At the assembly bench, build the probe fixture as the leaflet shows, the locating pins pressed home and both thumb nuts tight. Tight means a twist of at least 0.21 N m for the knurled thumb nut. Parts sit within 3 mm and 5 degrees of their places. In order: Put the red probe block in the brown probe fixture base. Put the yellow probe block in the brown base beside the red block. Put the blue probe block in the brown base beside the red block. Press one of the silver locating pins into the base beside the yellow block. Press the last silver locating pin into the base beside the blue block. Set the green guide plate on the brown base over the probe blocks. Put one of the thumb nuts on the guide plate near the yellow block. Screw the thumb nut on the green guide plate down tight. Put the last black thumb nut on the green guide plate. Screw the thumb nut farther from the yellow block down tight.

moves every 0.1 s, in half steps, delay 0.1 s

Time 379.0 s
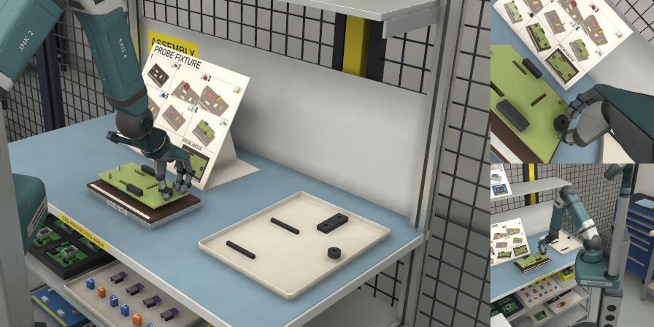C525 R464672583500600499564500577032t512523625i524569626m507570626e428537534

R467498523500492500500t506503500
R463498509500492500500t510505500
R464500491t506507499
R488500473500502500500t502503499
R516500470502508500500t499500500
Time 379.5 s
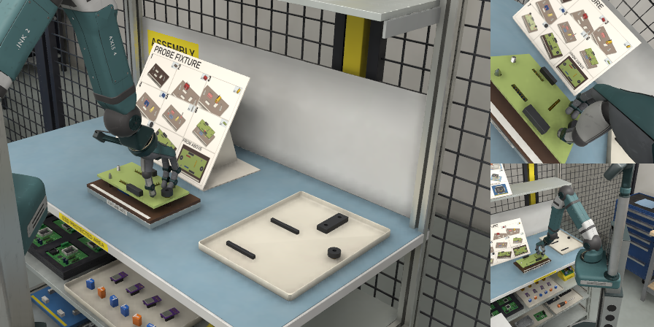C525 R456672584500600500560500580029t517525624i524569625m507570626e424536535

R534500469500512500500t498499500
R540502470500512500500m499495498
R537500493500508500500t499499500
R529500518
R508500529498496500500m500500501
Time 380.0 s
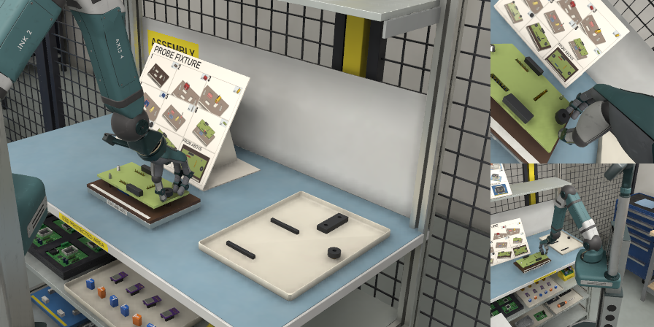C525 R464672580500600500566499575030t515525624i524570626m507569625e428536533

R486500528500492500500m500501501
R473498524500492500500
R471500522500492500500t505503500
R482500504500498500500t509506500
R500500484502504500500t506508500
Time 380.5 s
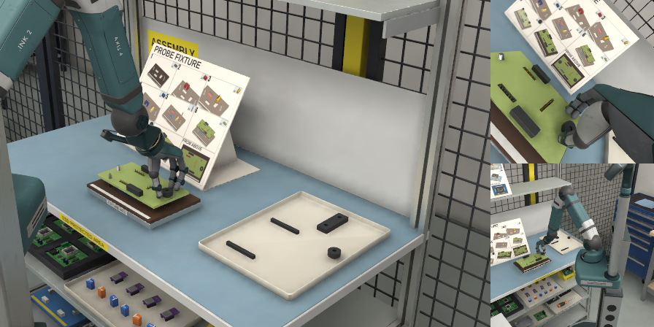C525 R460672585500600499561500579033t515521625i524569626m507569626e426537535

R507498479t504507499
hold
Rt500502499
Rt499501500
Rt498501500
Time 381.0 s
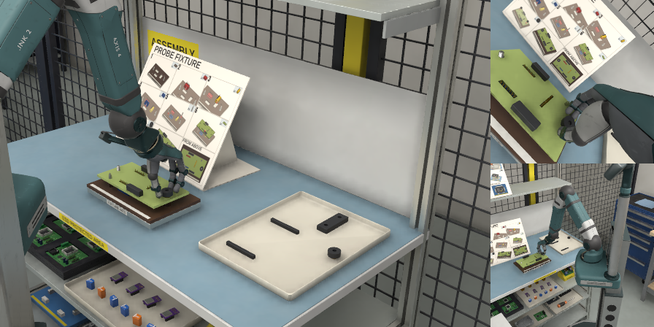C525 R461672583500600500563500578028t518526624i524569626m507569626e426537534

Rt498501500
R500500500500498498500t498500500
R498500502497494496500t498500500
R498502502497490494500t498500500
R496502503494484489500t498500500
